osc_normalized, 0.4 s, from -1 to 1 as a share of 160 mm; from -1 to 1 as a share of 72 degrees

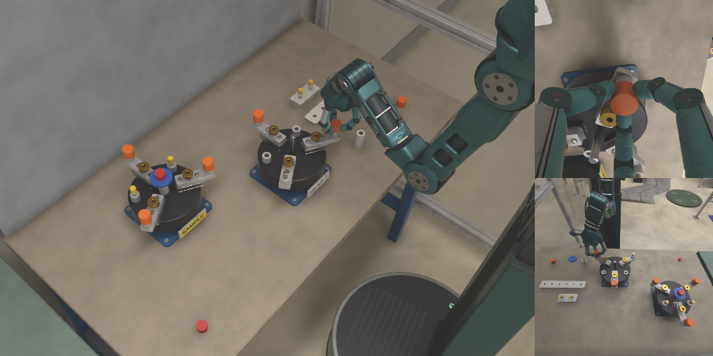R 421 -130 154, 0 0 -100, -65 76 0, 21, tips 0 -19 151, 17 10 152, -16 9 151. Camera 120 824 1221, 28 -53 -80, -88 -48 1

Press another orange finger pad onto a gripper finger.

[-0.006, -0.002, -0.052, 0.000, 0.000, 0.000, 0.77, 0.000, 0.000, 0.000, 0.000, 0.000, 0.000, 0.001, 0.000, -0.006]
